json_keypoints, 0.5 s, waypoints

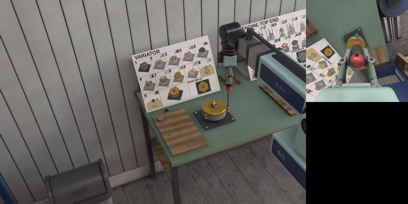R 63 -566 225, 0 0 -100, 42 91 0, 31. Base. Camera 714 546 1120, -20 -76 -62, -94 33 -11
{"arm": {"points": [63.1, -565.7, 345.4, 52.5, -589.0, 225.4, 74.0, -542.5, 225.4]}, "base": [0.0, 0.0, 0.000]}

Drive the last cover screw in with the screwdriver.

{"arm": {"points": [61.0, -563.9, 336.0, 70.5, -582.8, 216.0, 51.7, -544.6, 216.0]}, "base": [-0.1, 0.0, 0.000]}
